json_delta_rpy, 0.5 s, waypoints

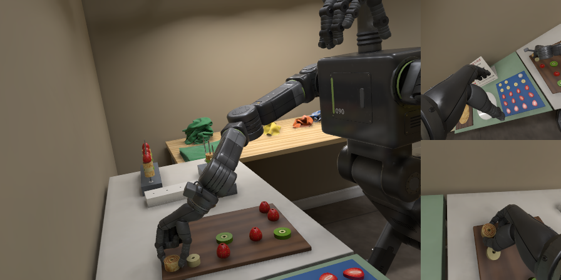R 660 43 32, 27 26 -93, 71 -71 0, 18, tips 15 24 124, 15 69 125, 7 43 68, -10 40 61, -21 39 55. L 363 329 483, 0 0 -100, -100 1 0, 96, tips 15 12 123, 21 -106 124, 4 -106 125, -13 -107 122, -28 -104 102. Base. Camera 785 761 480, -33 -91 -23, -92 37 -13

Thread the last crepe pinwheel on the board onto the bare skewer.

{"right": {"position": {"x": -36.0, "y": -69.1, "z": 64.0}, "grip": 0.03, "thumb": {"thumb_x": 0.9, "thumb_y": 11.2, "thumb_z": -2.2}, "index": {"index_x": 1.3, "index_y": -10.3, "index_z": -2.6}, "middle": {"middle_x": 0.0, "middle_y": 0.5, "middle_z": -5.0}, "ring": {"ring_x": 0.0, "ring_y": 1.0, "ring_z": -3.5}, "little": {"little_x": -0.2, "little_y": 1.2, "little_z": -2.9}}, "left": {"position": {"x": -0.2, "y": -0.8, "z": 0.3}, "rotation": {"roll": 0.1, "pitch": 0.0, "yaw": 0.0}}, "base": {"forward": -0.2, "left": -0.1, "turn_left": 0.0}}
